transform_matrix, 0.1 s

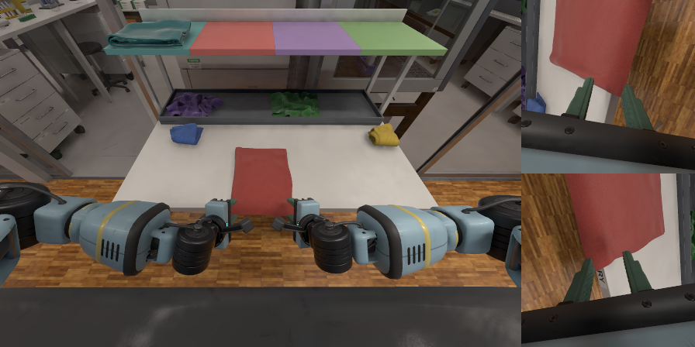R 434 -92 843, 72 21 -66, 68 0 74, 40. L 432 83 843, 72 -21 -66, -67 1 -74, 40. Base. Head 0 52. Camera 171 0 1344, 62 0 -78, 0 -100 0
right matrix: -0.152 0.675 0.722 0.434 0.979 0.000 0.206 -0.092 0.139 0.737 -0.661 0.843; gripper: 0.040
left matrix: -0.161 -0.672 0.723 0.432 -0.978 0.009 -0.210 0.083 0.135 -0.741 -0.658 0.843; gripper: 0.040
base: 0.000 0.000 0.000
head: -0.001 0.899

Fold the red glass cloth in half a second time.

right matrix: -0.166 0.588 0.792 0.421 0.979 0.000 0.206 -0.092 0.121 0.809 -0.575 0.839
left matrix: -0.175 -0.584 0.793 0.419 -0.978 0.008 -0.210 0.083 0.116 -0.812 -0.572 0.839; gripper: 0.044
head: -0.001 0.898
